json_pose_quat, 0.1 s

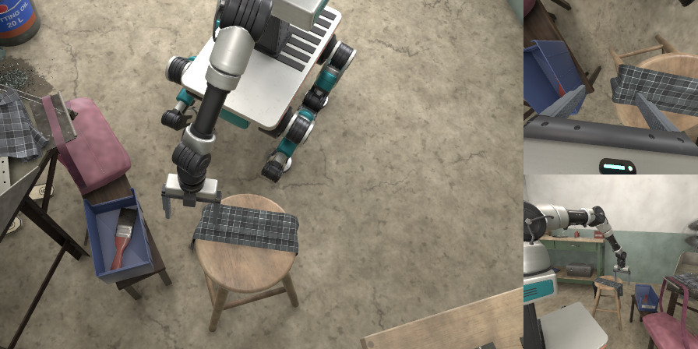R 662 119 174, 20 5 -98, -38 92 -4, 120. Camera 1004 436 1525, -37 -14 -92, -48 88 6
{"arm": {"position": [0.662, 0.119, 0.174], "rotation": [0.104, -0.197, 0.975, 0.003], "gripper": 0.120}}

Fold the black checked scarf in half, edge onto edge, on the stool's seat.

{"arm": {"position": [0.673, 0.097, 0.166], "rotation": [0.104, -0.184, 0.977, 0.002]}}
